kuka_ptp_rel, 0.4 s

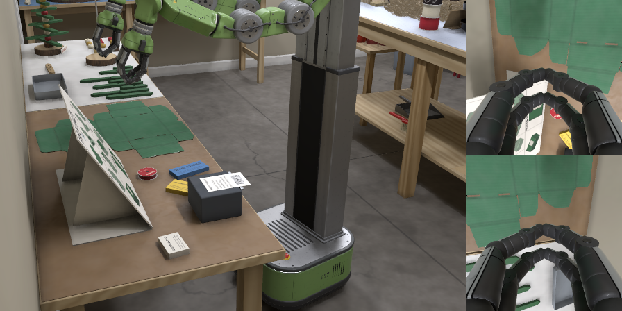R joints 17 15 77 17 42 -110 31, 660 -340 1073, 35 2 -94, 92 -20 34, 0, tips 18 -6 146, 18 3 146, -18 4 146, -18 -5 146. L joints -16 43 29 44 42 -117 46, 717 4 1077, 32 -14 -94, -93 14 -34, 0, tips 18 5 146, 18 -4 146, -18 -5 146, -18 5 146. Torso joints 774. Base. Camera 1359 1527 1574, -51 -75 -42, -83 56 1

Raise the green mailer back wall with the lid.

R: PTP_REL {A1 0.01, A2 -0.85, A3 0.18, A4 0.14, A5 -0.39, A6 0.80, A7 -0.48}
R: GRIP(0.1)
L: PTP_REL {A1 -0.01, A2 -0.69, A3 0.09, A4 0.15, A5 -0.42, A6 0.74, A7 -0.42}
SET_torso({t1 -36.4})
